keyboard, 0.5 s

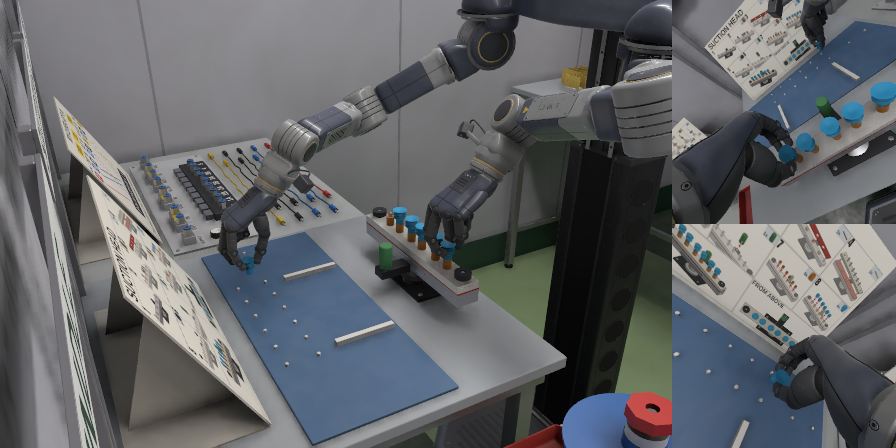R -184 563 992, -1 100 0, -90 -1 -44, 15, tips 15 32 124, 24 62 125, 6 62 125, -10 42 57, -22 41 52. L 177 507 923, 0 100 1, 90 0 43, 21, tips 15 -28 124, 25 -64 125, 5 -64 125, -10 -43 56, -22 -42 51. Base. Camera 625, -2 45 90, 100 3 0

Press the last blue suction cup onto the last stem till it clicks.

R> d104 r45 w41 x15 ring 0 1 -1 L> a4 r23 s13 z18 thumb 0 8 0 index -1 -8 0 middle 1 -7 0 ring 0 3 7 little 0 2 6
